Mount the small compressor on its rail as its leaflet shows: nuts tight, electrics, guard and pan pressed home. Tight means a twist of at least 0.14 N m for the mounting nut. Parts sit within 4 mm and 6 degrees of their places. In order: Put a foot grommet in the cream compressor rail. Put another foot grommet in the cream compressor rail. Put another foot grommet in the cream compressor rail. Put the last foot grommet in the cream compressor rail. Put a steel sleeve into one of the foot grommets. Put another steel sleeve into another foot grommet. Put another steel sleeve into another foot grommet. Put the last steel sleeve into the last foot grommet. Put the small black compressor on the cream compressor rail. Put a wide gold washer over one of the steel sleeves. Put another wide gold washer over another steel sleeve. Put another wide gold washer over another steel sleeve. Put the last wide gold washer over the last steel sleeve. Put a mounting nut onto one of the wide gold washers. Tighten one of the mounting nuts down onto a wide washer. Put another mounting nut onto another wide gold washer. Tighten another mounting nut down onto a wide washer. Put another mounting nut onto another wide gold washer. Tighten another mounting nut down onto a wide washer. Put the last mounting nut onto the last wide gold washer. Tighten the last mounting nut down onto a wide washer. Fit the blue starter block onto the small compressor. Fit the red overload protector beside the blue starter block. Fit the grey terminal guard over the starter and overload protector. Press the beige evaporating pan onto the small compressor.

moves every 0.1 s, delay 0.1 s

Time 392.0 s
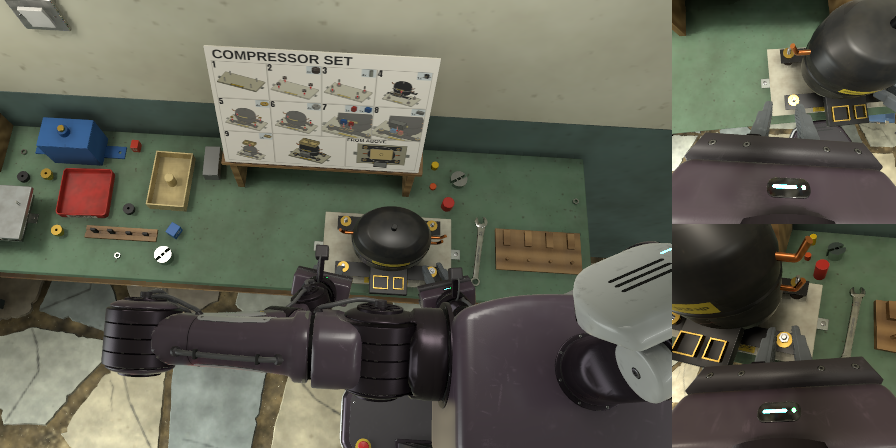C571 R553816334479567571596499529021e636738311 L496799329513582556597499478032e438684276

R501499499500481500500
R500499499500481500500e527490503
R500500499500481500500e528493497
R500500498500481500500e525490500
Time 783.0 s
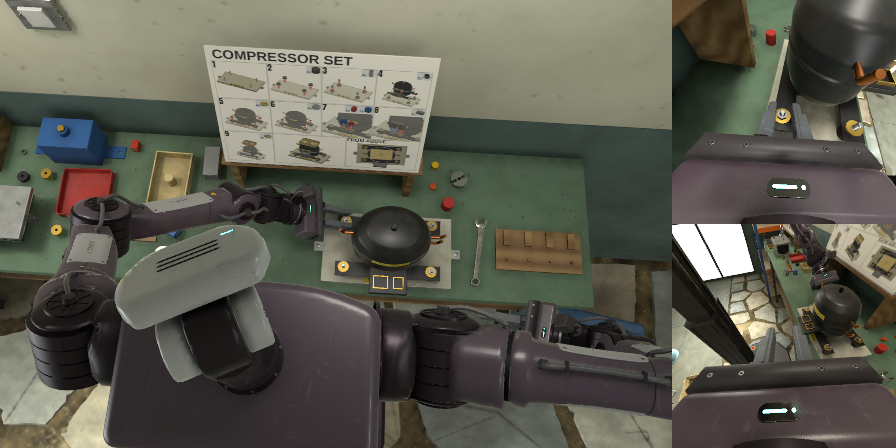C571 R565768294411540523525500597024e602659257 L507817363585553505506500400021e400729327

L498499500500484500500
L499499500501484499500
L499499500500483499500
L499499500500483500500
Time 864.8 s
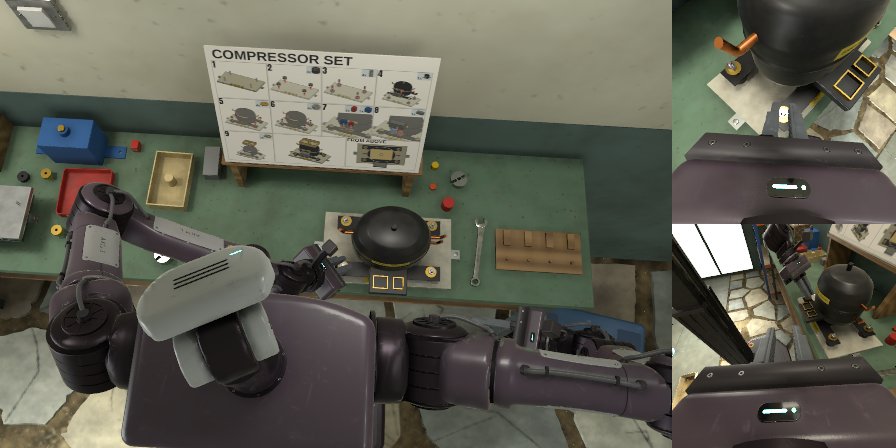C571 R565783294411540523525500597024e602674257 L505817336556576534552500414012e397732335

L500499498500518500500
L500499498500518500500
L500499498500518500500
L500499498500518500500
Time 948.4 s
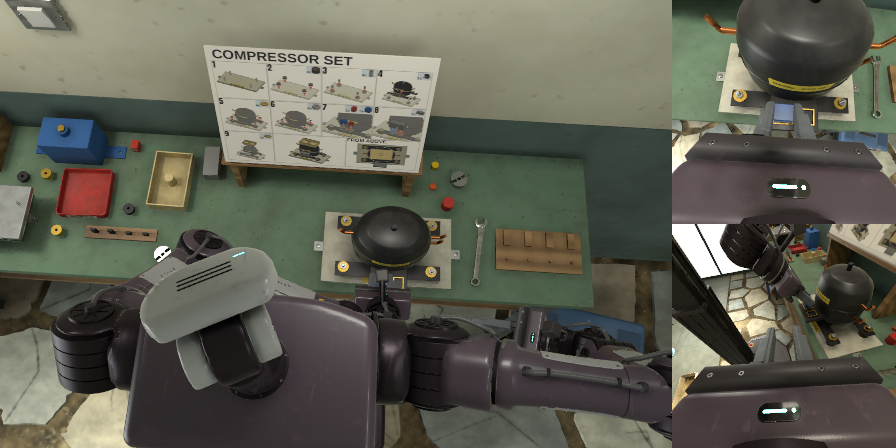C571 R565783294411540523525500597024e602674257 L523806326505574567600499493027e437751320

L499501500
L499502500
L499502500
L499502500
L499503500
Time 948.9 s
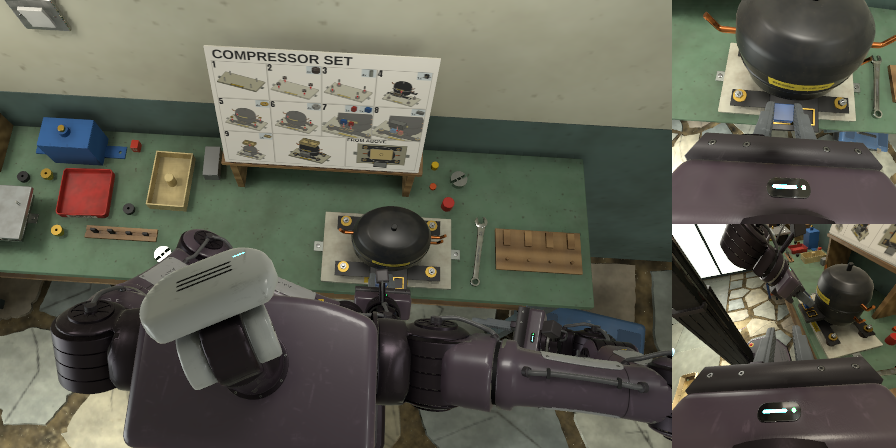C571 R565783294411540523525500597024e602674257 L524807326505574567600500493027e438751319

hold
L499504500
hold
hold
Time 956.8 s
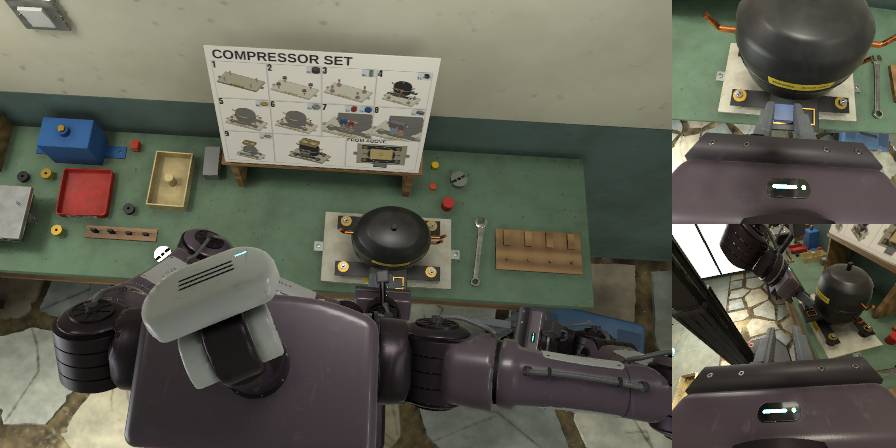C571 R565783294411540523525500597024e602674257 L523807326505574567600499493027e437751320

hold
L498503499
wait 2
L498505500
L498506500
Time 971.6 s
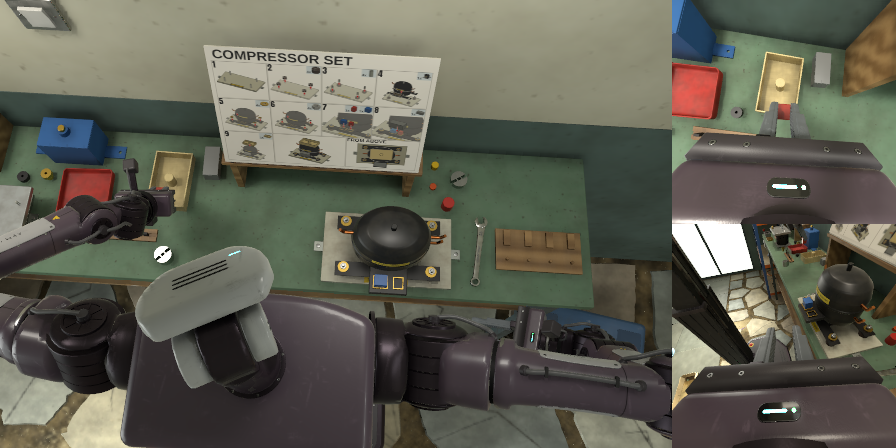C571 R565783294411540523525500597024e602674257 L405800370500582558600500500017e346704293

L528496471e503503508
L529496471500498499500
L528497471
L527498472500499500500
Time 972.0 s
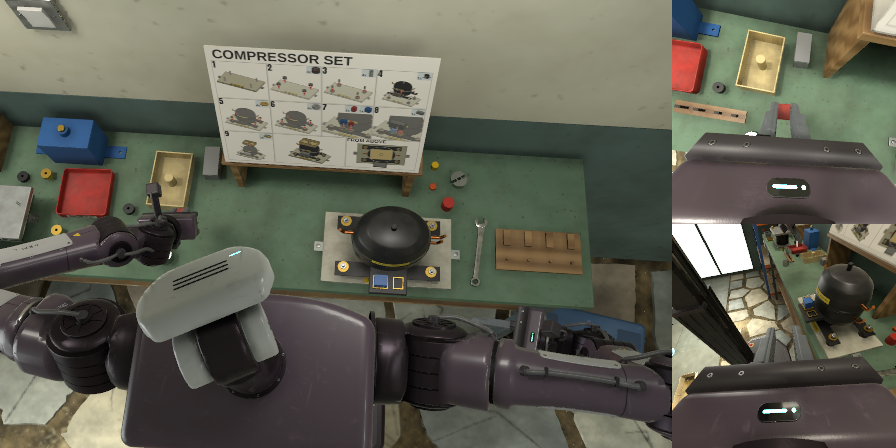C571 R565783294411540523525500597024e602674257 L418798357499582558600499503017e347706296

L525498474500498500500
L518499481
L511499488
L504500493
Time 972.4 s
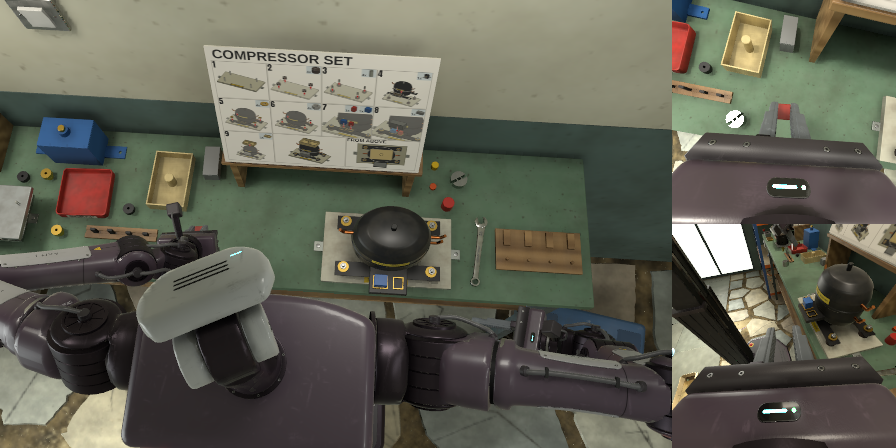C571 R565783294411540523525500597024e602674257 L426797349497582557600500505017e350711300

L500500497500500500500
hold
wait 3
R499499500 B500500499
R498499501500499500500 B500500497
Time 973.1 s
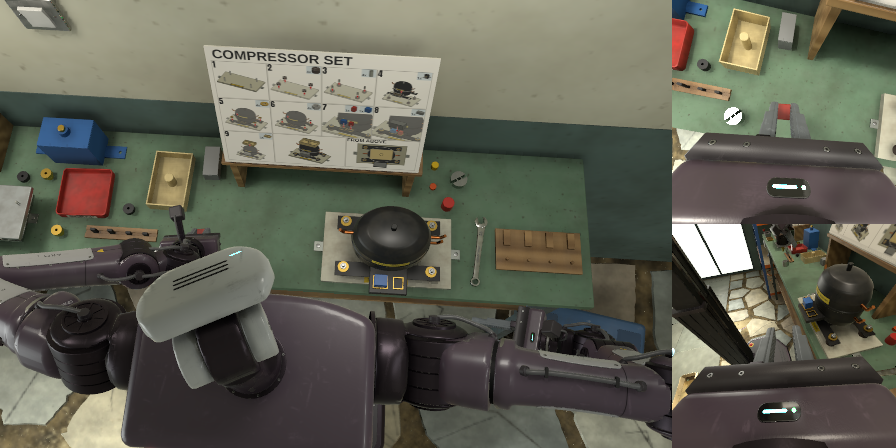C571 R565783294411540523525500597024e602674257 L427797348497582557600500505017e350711300

R497499503 B500500494
R496500506500498500500 B500500490
R495500508500497500500 B500500487
R495499509500497500500 B500500485
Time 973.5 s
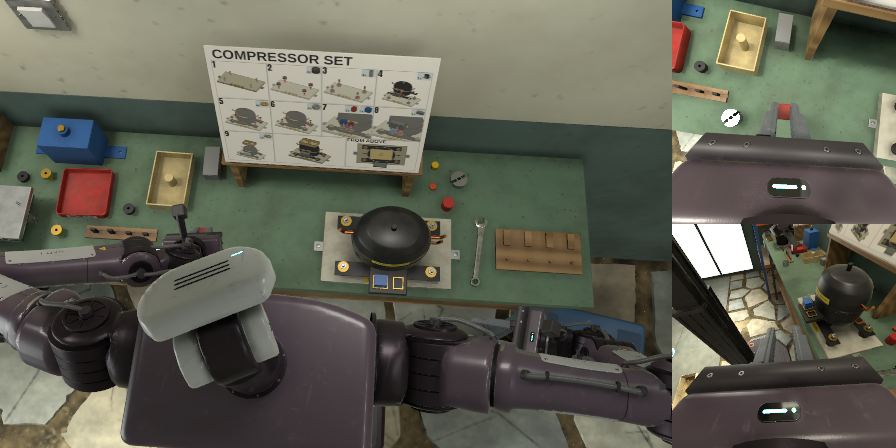C571 R565783294411540523525500597024e603675255 L429797349499582557600500503017e351711304

R495499509500497500500 B500500483
R494499510501496500500 B500500480
R493499512501496500500 B500500479
R493500513500496500500 B500500479
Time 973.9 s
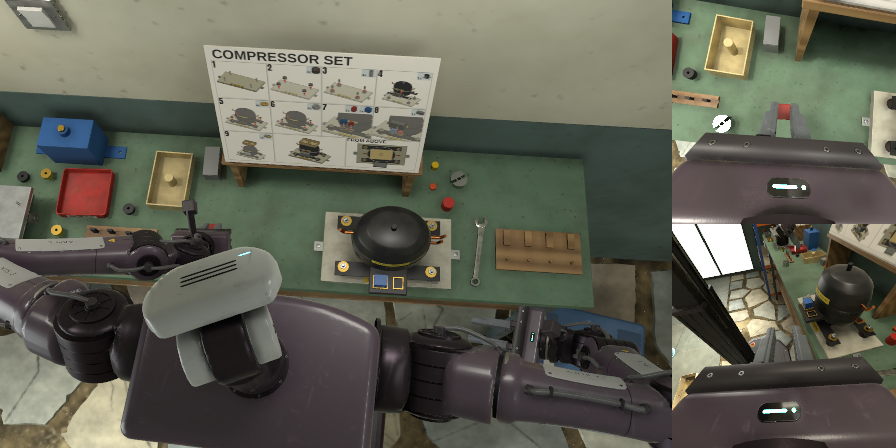C571 R565783294411540523525500597024e603677249 L434797352502582557600500497017e354711311

R493499513500495499500 B500500479
R493499512500496499500 B500500479
R493500511500496500500 B500500480
R494499510500496500500 B500500481
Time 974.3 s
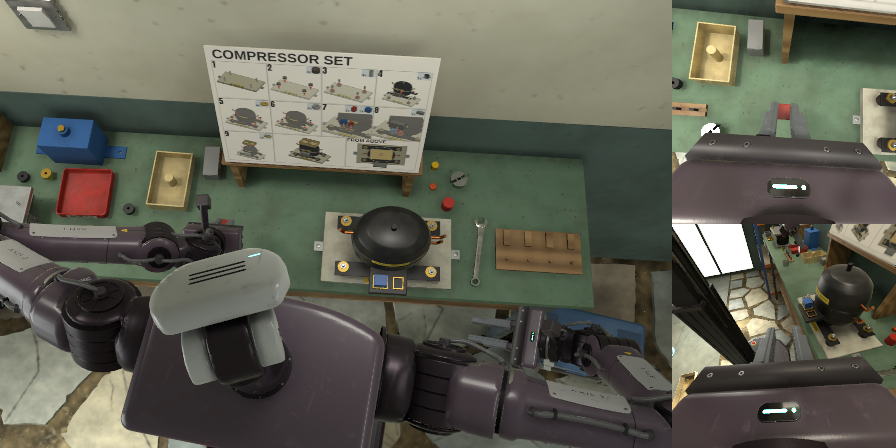C571 R565783294411540523525500597024e604680243 L441798354506582557600500491017e358711319

R494499509500497500500 B500500483
R495499508500497500500 B500500485
R496499507 B500500488
R496499505500498500500 B500500491
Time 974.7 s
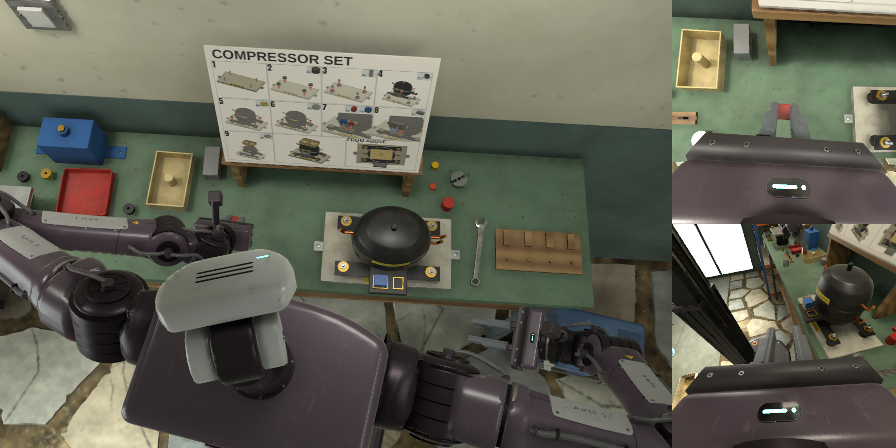C571 R565783294411540523525500597024e604682238 L446797356509582557599500486017e361711324

R497499503 B500500495
hold
hold
L506500495
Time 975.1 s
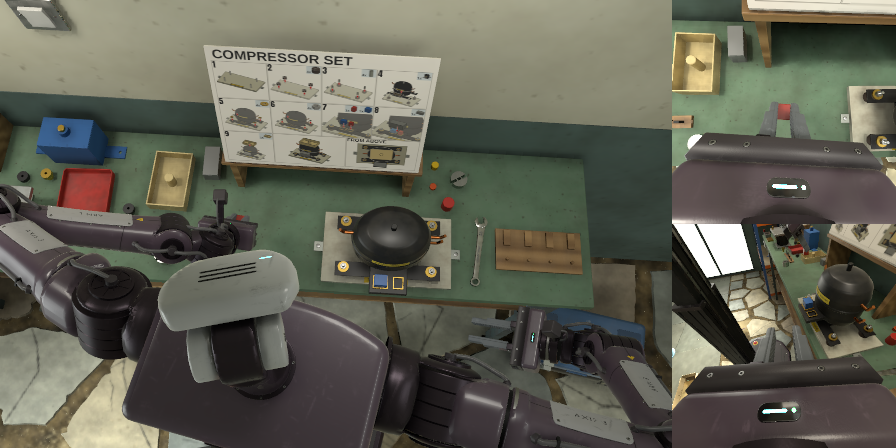C571 R565783294411540523525500597024e604683237 L447797356509582557599500484017e362711325

L514499490
L523499485500499500500
L530499482
L532499481500498500500
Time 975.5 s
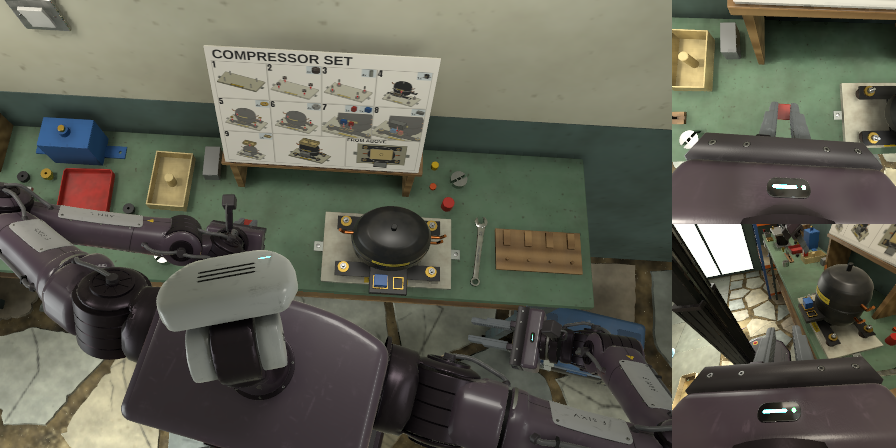C571 R565783294411540523525500597024e604683237 L455797351509582557599500485017e368723327

L532498481
L532498482501498500500e529539498
L531498483e532535499
L532499482500499500500e534530500
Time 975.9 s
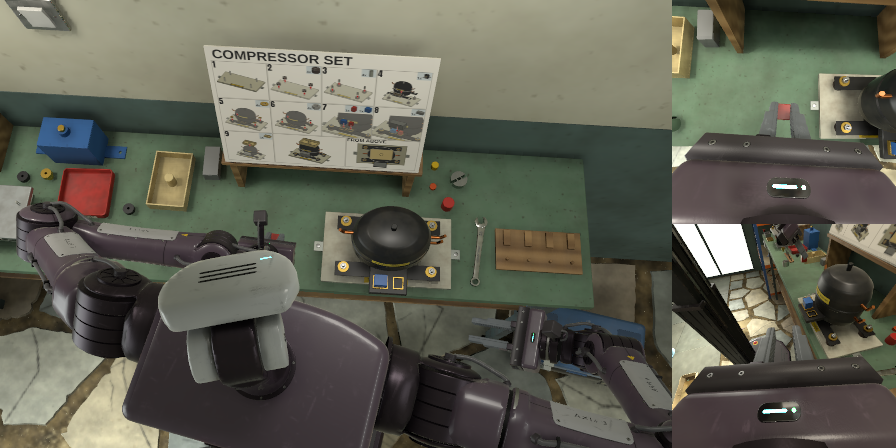C571 R565783294411540523525500597024e604683237 L468797344507582557599500488017e377737326

L532499481
L532499481500498500500
R498499499 L532498481
L531498481500499499500
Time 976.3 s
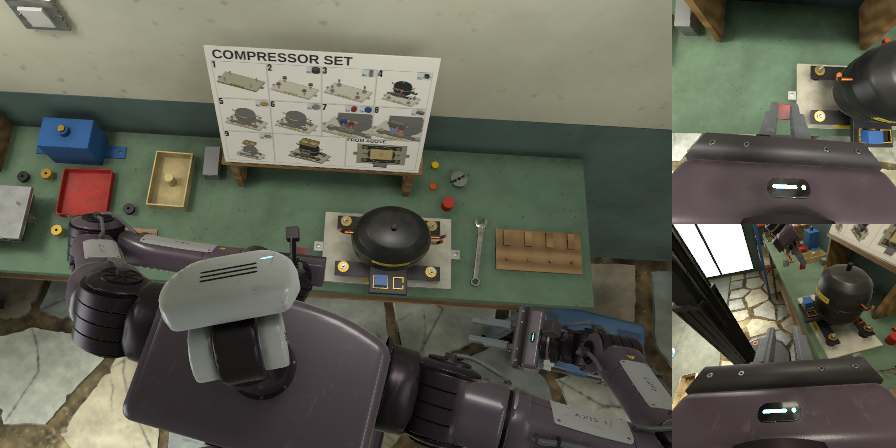C571 R565783294411540523525500597024e604683237 L483796337506582557599500490017e393749326

L531498483500499499500
L533498486
L534498488500499500500
L535498491
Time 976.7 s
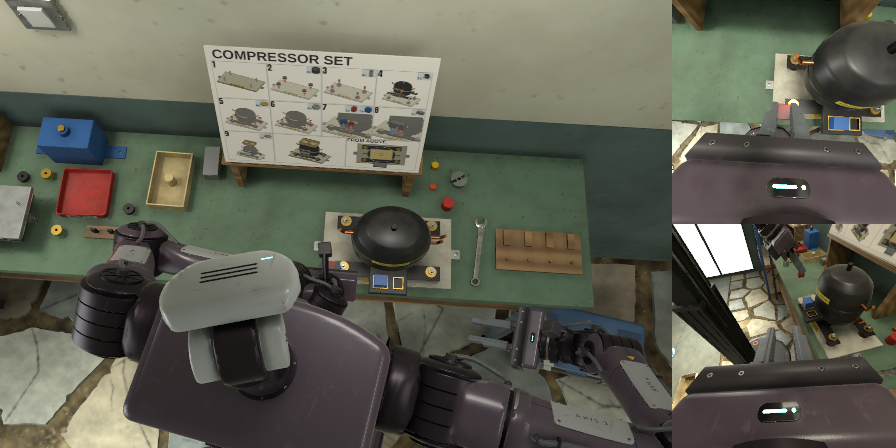C571 R565783294411540523525500597024e604683237 L500796329505582557600500492017e415758324

L536499493
L536499494
L535499493500499499500
L535499492
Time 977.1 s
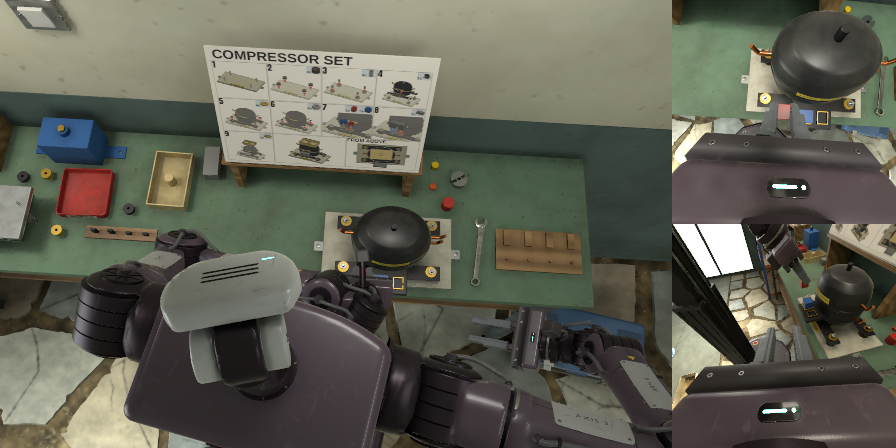C571 R565783294411540523525500597024e604683237 L517795326504582557600500493017e432759321

L534500493
L528507496
L520515500
L510514501
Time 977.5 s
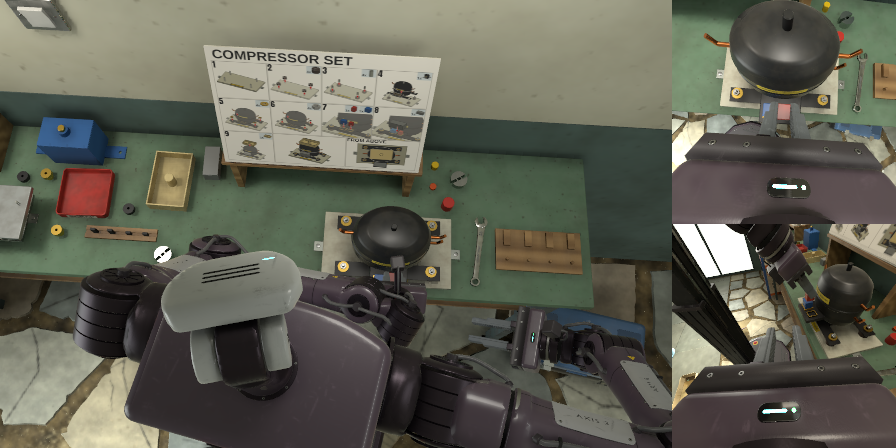C571 R565783294411540523525500597024e604683237 L531798324503582557600500494017e445757319

L502510501
L499508500
L498508500
L499505500500499500500
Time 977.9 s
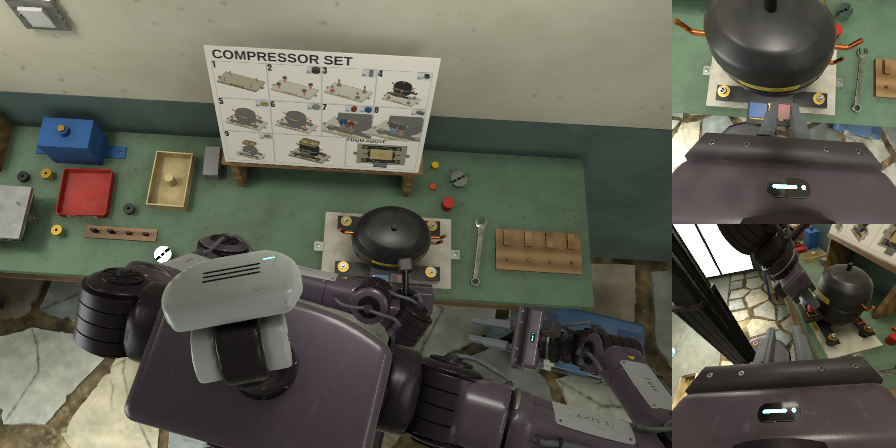C571 R565783294411540523525500597024e604683237 L533803324504582557600500493017e445757320

hold
hold
hold
L498499499
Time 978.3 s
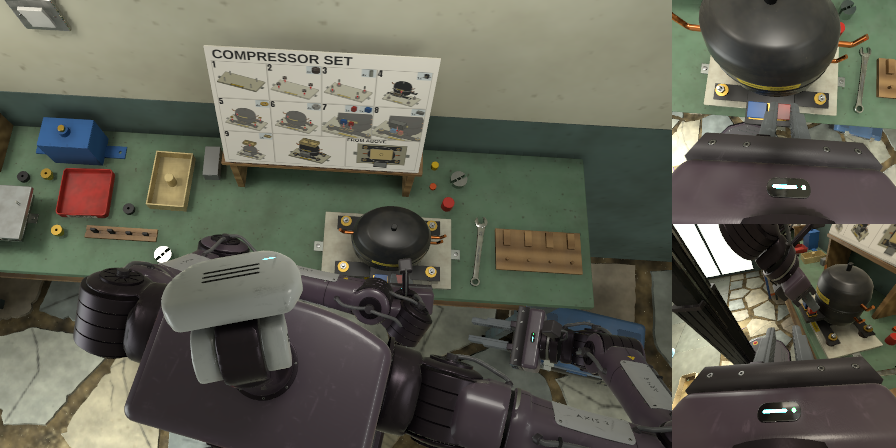C571 R565783294411540523525500597024e604683237 L533804325503582557600500494017e446757320

hold
L498499499
L497499498
hold
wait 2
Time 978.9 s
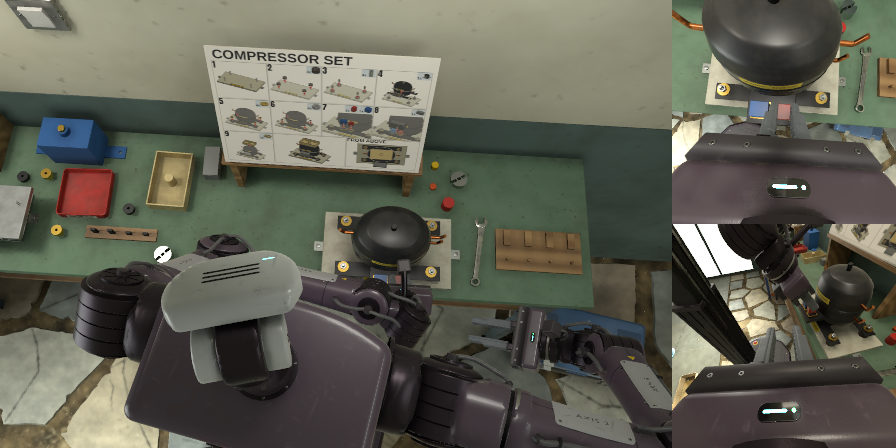C571 R565783294411540523525500597024e604683237 L533804324503582557600500494017e445757320

L499499500
L499500500
L499501500
L499502500
L499502500
hold
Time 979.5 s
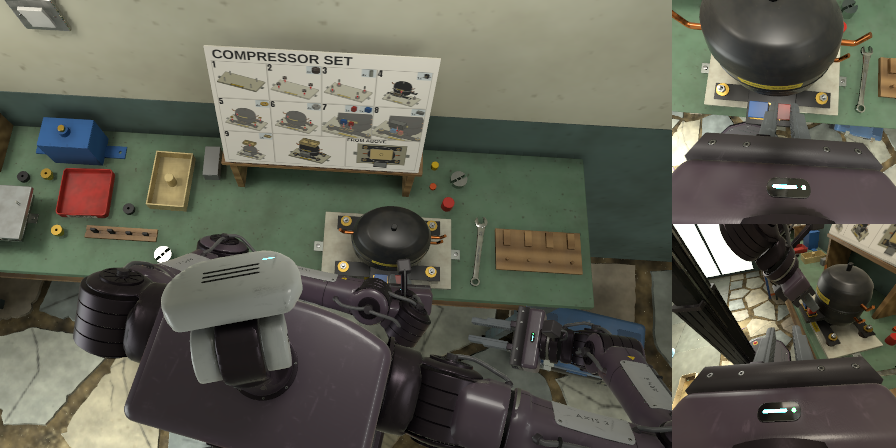C571 R565783294411540523525500597024e604683237 L533805325503582557600500494017e445757320

L498501499
hold
L499500500
hold
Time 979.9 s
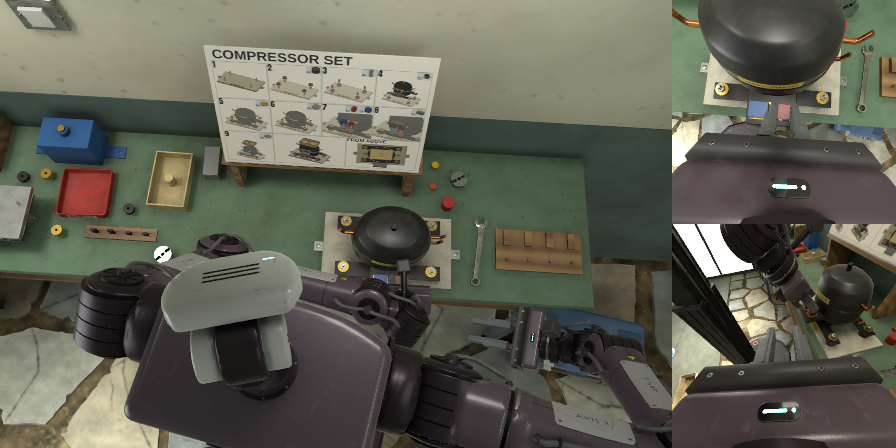C571 R565783294411540523525500597024e604683237 L533805325503582557600500494017e445757320

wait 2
L499499500
L500500500
L500500500
hold
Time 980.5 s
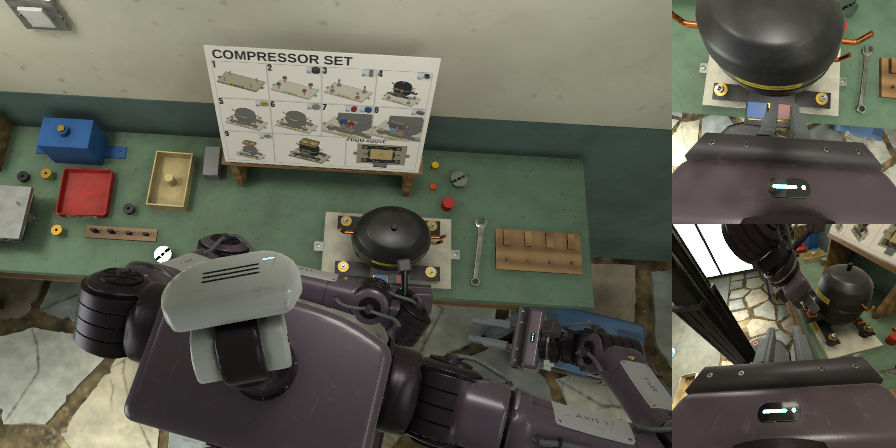C571 R565783294411540523525500597024e604683237 L533805325503582557600500494017e445757320

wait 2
L499500500
hold
L499500499
L499501499
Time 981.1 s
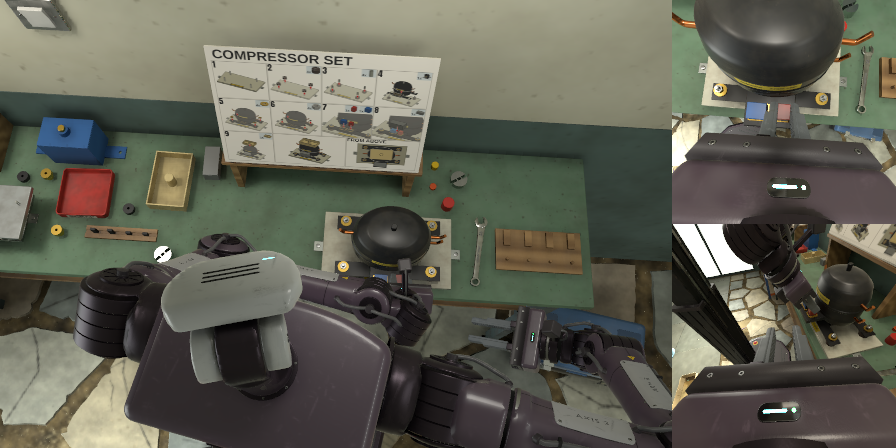C571 R565783294411540523525500597024e604683237 L533806325503582557600500494017e446757320

L499502499
hold
L499502499
hold
L499503499
hold
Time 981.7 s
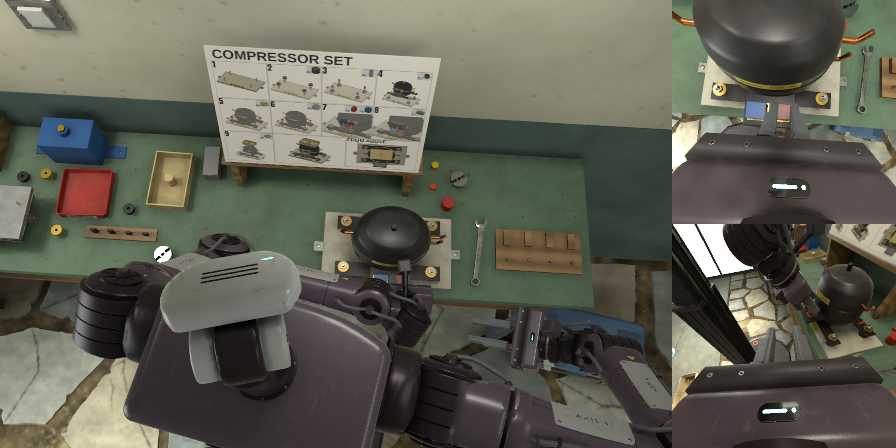C571 R565783294411540523525500597024e604683237 L533806325503582558600500494017e446756320

hold
L499500500
L499497500
hold
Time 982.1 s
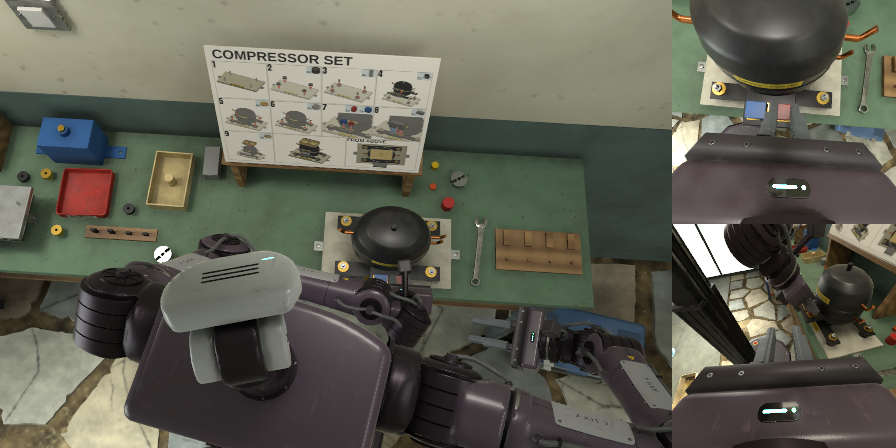C571 R565783294411540523525500597024e604683237 L533807325503582557600500494017e446757320

hold
L498499499
hold
hold
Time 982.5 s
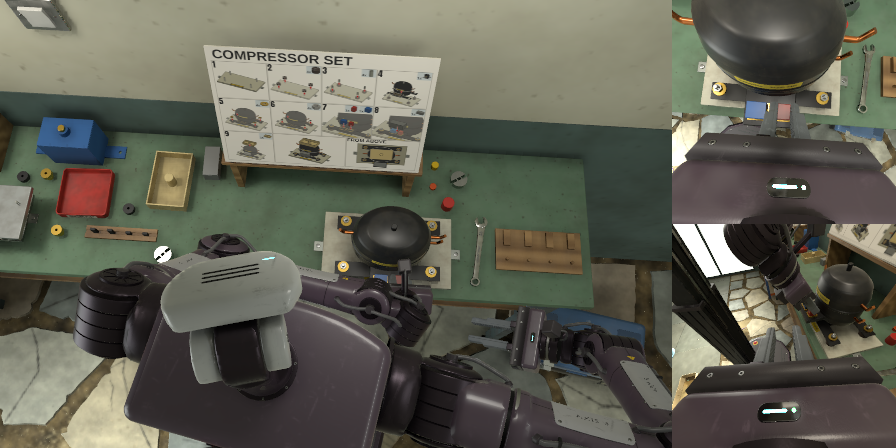C571 R565783294411540523525500597024e604683237 L533807325503582557600500494017e445757320

hold
hold
L499501499
hold
L499501500
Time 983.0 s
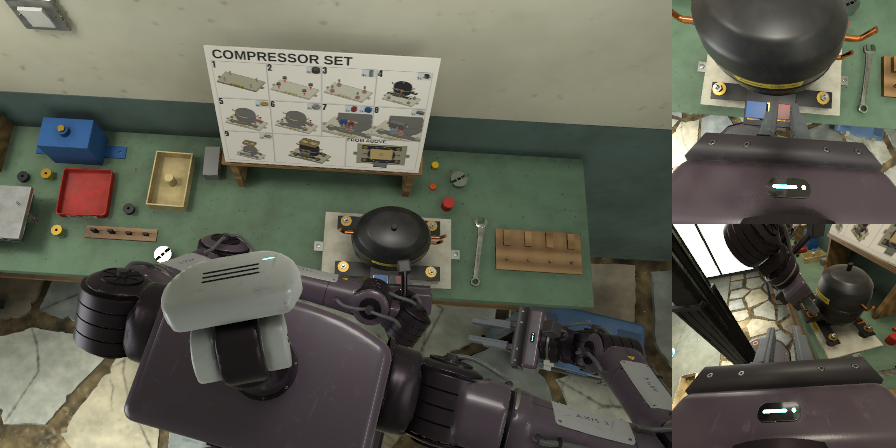C571 R565783294411540523525500597024e604683237 L533807325503582557600500494017e446757320

L498501500
L498502499
hold
hold
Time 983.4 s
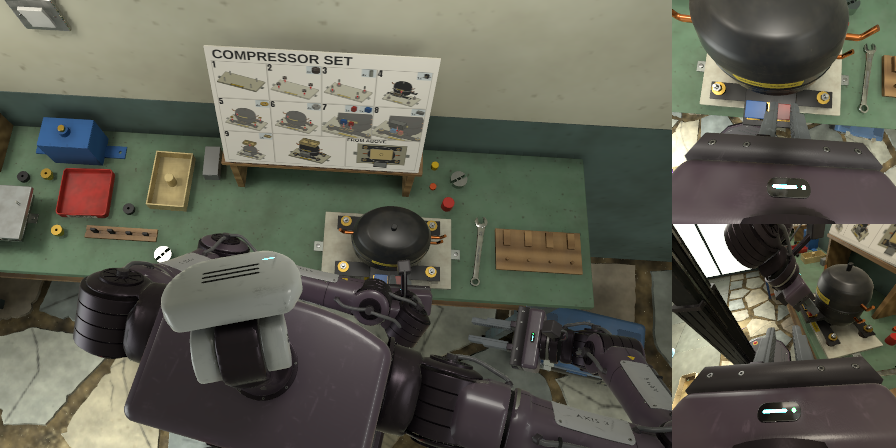C571 R565783294411540523525500597024e604683237 L533807325503582557600500494017e446757320

L498503499
L498504499
L498505500
L498507500
L499508500
hold
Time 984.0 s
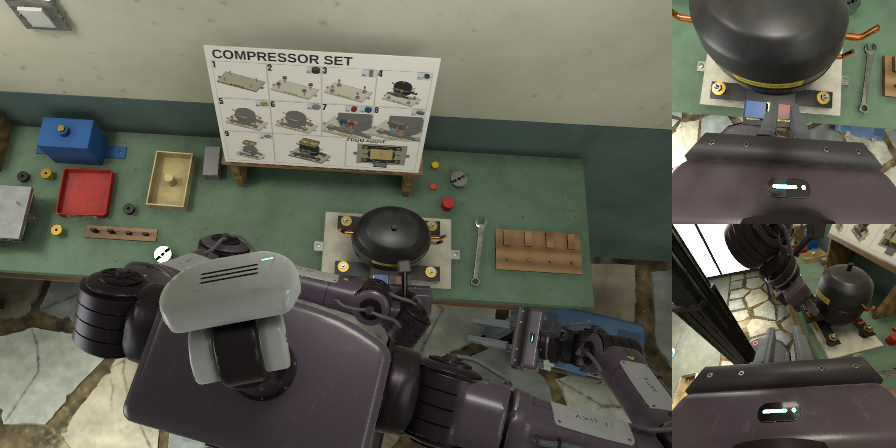C571 R565783294411540523525500597024e604683237 L533807325503582558600500494017e446756320

L498509500
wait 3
L498507500
L498506500
L498505499
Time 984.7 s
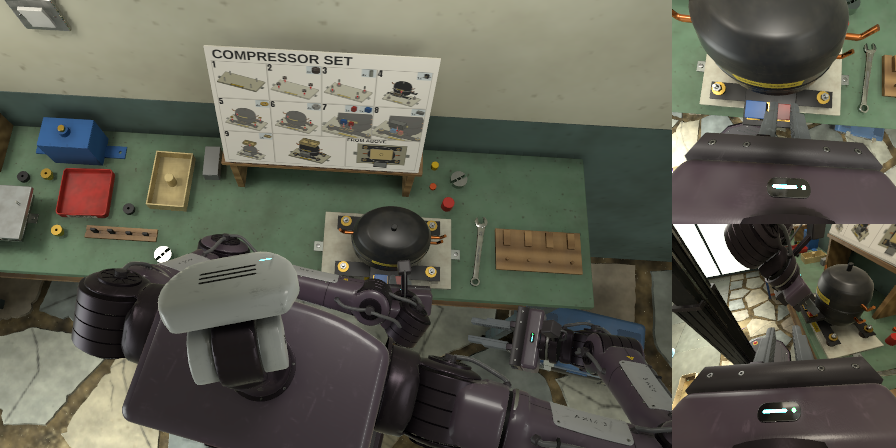C571 R565783294411540523525500597024e604683237 L533807325504582557600500494017e446757320

L498503499500500500500
L498502499
L498500499
hold
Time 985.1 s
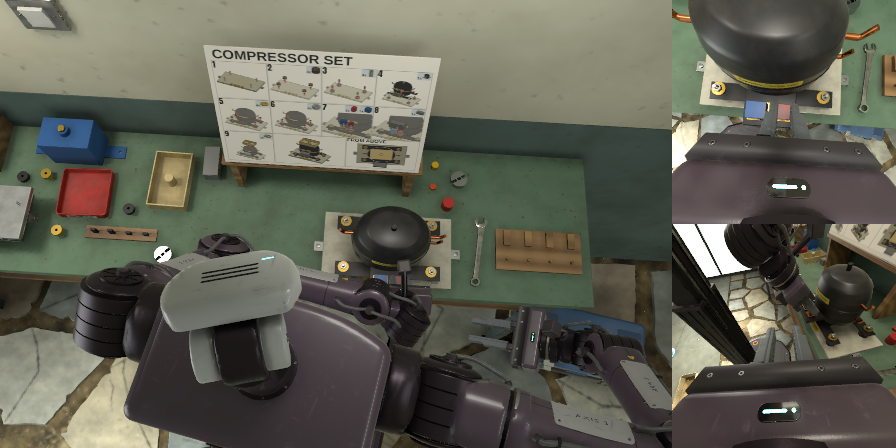C571 R565783294411540523525500597024e604683237 L533807325504582557600500494017e446757320

hold
L498500499500500500509
hold
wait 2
L498500499500500500509
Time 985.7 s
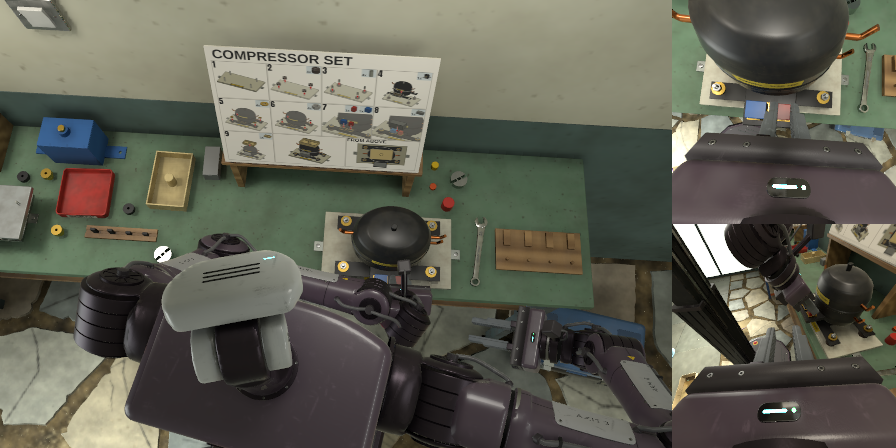C571 R565783294411540523525500597024e604683237 L533807325504582557600500494017e445757320

L498500499500500500509
L498499499500500500509
L498498499500500500509
L498497499
L498496499500500500509
hold
L498495499501500500509
L498494499
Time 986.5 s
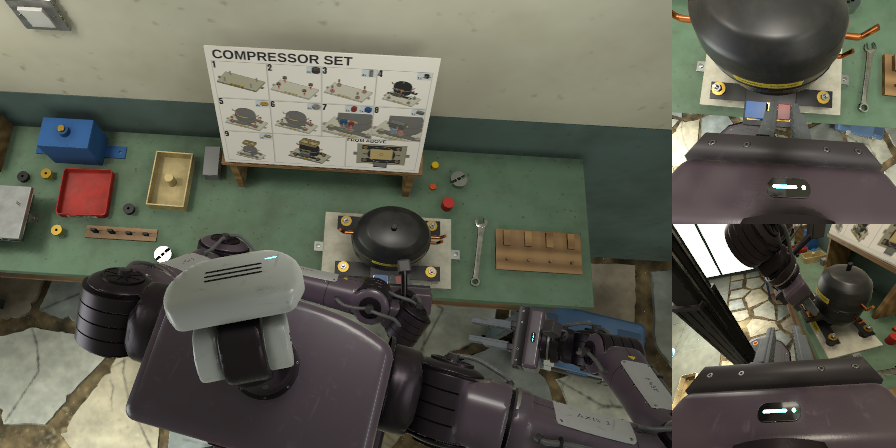C571 R565783294411540523525500597024e604683237 L533807325504582557600500494018e445757320

L498494499500500500509
hold
hold
hold
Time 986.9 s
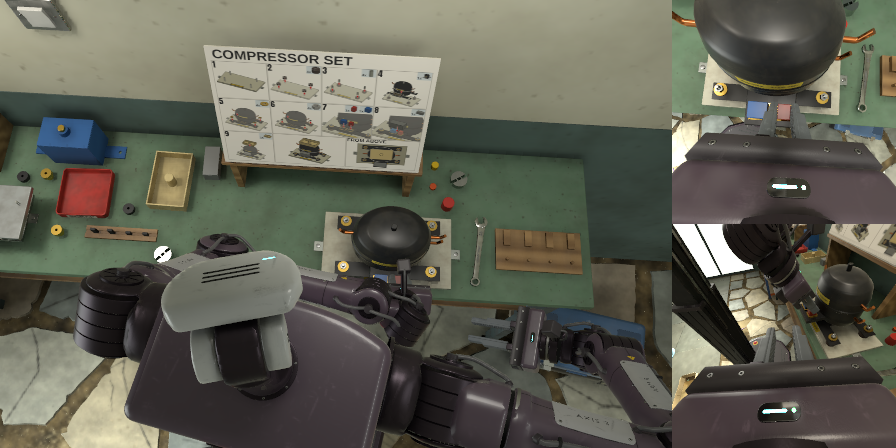C571 R565783294411540523525500597024e604683237 L533806325504582557600500494018e445757320

L498499499500499500490
hold
L498498499
L498497499
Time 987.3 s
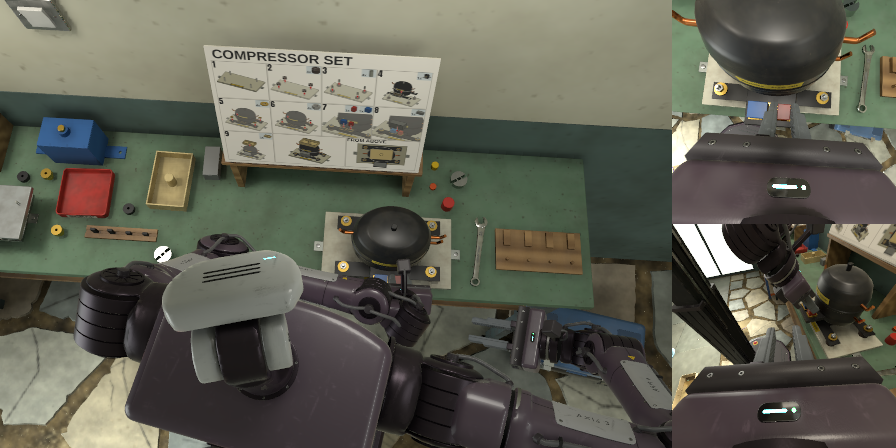C571 R565783294411540523525500597024e604683237 L533806325504582557600500494017e445757320

L498496499
L499496500
hold
hold
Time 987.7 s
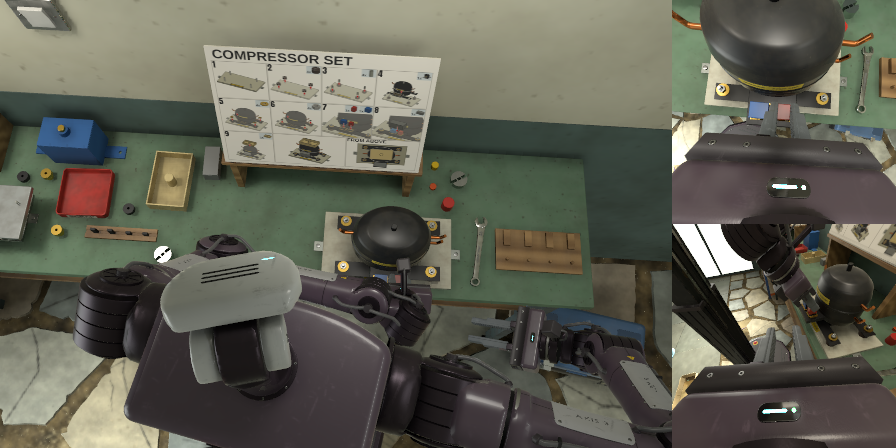C571 R565783294411540523525500597024e604683237 L533805325503582557600500494017e445757320

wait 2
L499500499
L499501499
hold
L499500500
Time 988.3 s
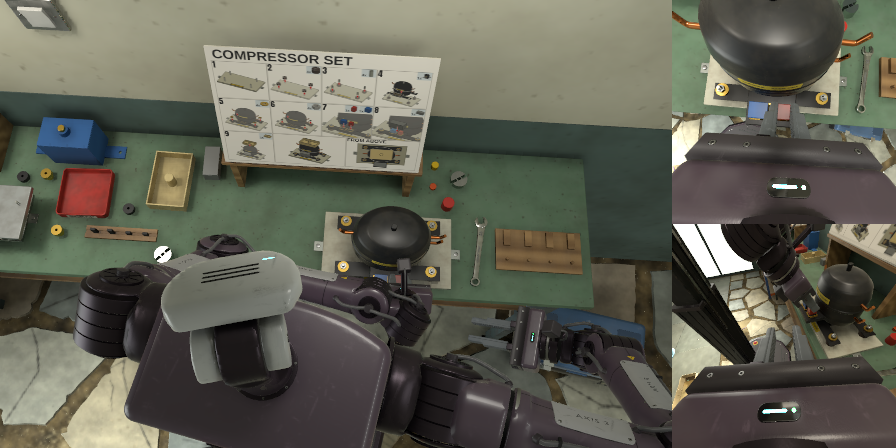C571 R565783294411540523525500597024e604683237 L533805325503582557600500494017e445757320

L499500500
hold
L499500499
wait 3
L498501500
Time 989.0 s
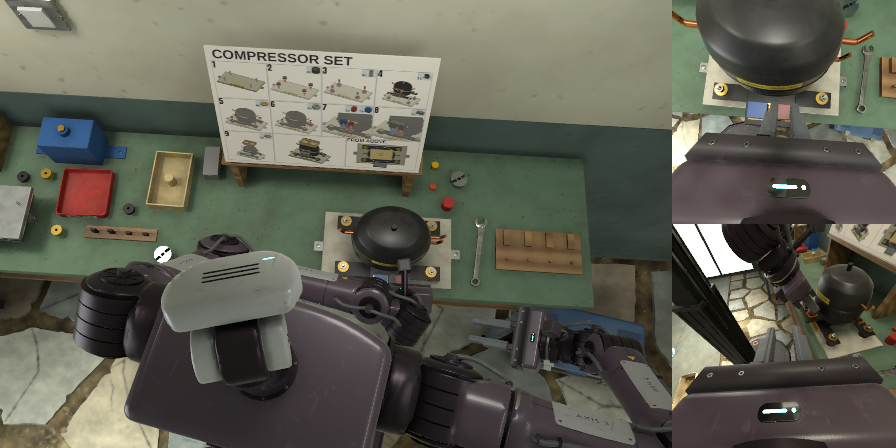C571 R565783294411540523525500597024e604683237 L533805325503582557600500494017e445757320

hold
L499501499
L499502499
hold
